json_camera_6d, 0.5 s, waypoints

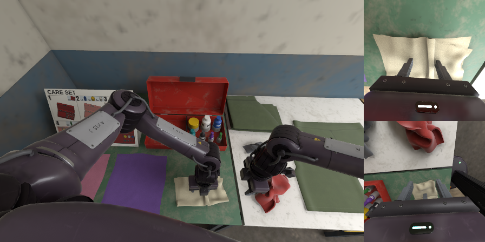R 246 239 610, 0 62 79, -4 79 -62, 60. L 83 303 709, 0 61 79, 100 -3 2, 59. Base. Head 17 52. Camera 759, 0 -62 -79
{"right": {"position": [0.246, 0.239, 0.610], "rotation": [0.999, 0.026, -0.026, -0.037, 0.786, -0.618], "gripper": 0.060}, "left": {"position": [0.083, 0.303, 0.709], "rotation": [-0.042, -0.788, 0.615, 0.999, -0.035, 0.024], "gripper": 0.059}, "base": [0.000, 0.000, 0.000], "head": [0.300, 0.902]}

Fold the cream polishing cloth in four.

{"right": {"position": [0.246, 0.239, 0.610], "rotation": [0.999, 0.029, -0.026, -0.039, 0.784, -0.619], "gripper": 0.060}, "left": {"position": [0.082, 0.305, 0.710], "rotation": [-0.042, -0.789, 0.613, 0.999, -0.034, 0.025], "gripper": 0.048}, "base": [0.000, 0.000, 0.000], "head": [0.314, 0.896]}
